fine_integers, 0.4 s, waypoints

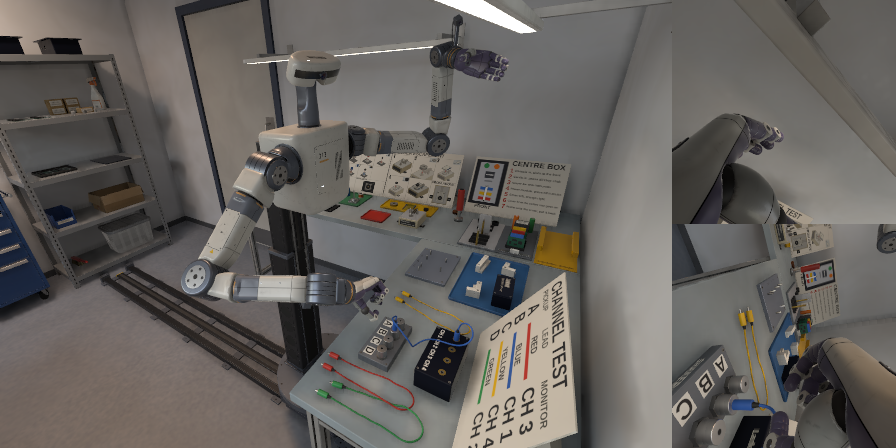R 437 -220 130, 57 29 -77, -26 95 18, 11, tips 17 29 107, 17 66 108, 6 43 74, -10 40 66, -22 39 60. L 507 244 723, 34 -93 -14, -92 -36 16, 96, tips 15 12 123, 21 -106 124, 4 -106 125, -13 -107 122, -28 -104 102. Base. Camera 763 -825 722, -55 72 -43, 81 58 -6
43744,-21995,12988,-2487,24667,3310,1110,1743,2859,10658,1739,6620,10788,590,4318,7413,-997,4002,6579,-2154,3875,5969,50722,24405,72277,16319,-9524,12664,9600,1503,1197,12309,2112,-10563,12425,398,-10617,12531,-1257,-10691,12154,-2815,-10436,10223,0,0,0

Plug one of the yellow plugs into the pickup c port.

40204,-13622,11552,-688,28826,2389,1115,1743,2854,10659,1718,6579,10783,583,4335,7442,-1001,3992,6578,-2131,3897,5983,50886,24424,72175,16331,-9514,12650,9600,1502,1196,12309,2112,-10563,12425,398,-10616,12531,-1257,-10692,12153,-2815,-10435,10223,-11,-2,0
